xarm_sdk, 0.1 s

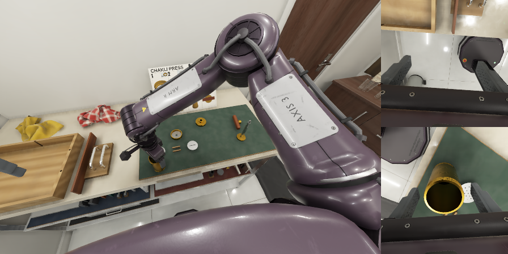R 404 87 102, 0 0 -100, 80 59 0, 86. L 341 473 292, 0 0 -100, 0 -100 0, 110. Base. Head -12 51. Camera 130 -12 633, 61 -13 -78, -21 -98 0
right.set_servo_cartesian([403.6, 86.8, 101.9, 179.9, -0.2, 126.5])
right.set_gripper_position(668)
left.set_servo_cartesian([341.4, 472.8, 291.7, 179.8, 0.1, 0.1])
left.set_gripper_position(850)
base.move(0.0, 0.0, 0.0)
head.move(-11.9, 51.0)

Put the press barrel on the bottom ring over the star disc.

right.set_servo_cartesian([403.5, 87.1, 99.3, 179.9, -0.2, 126.5])
left.set_servo_cartesian([341.0, 472.7, 291.8, 179.9, 0.1, 0.1])
base.move(-0.1, -0.2, 0.0)
head.move(-11.7, 50.9)
